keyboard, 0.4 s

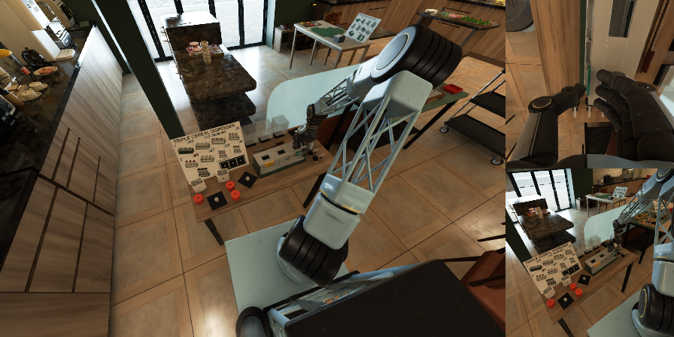R 314 781 750, -3 100 8, -42 -9 90, 18, tips 0 -21 176, 30 20 178, 0 21 178, -30 20 179. Base. Camera 937, 0 80 60, 100 0 0

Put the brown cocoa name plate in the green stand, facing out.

> r5 x1
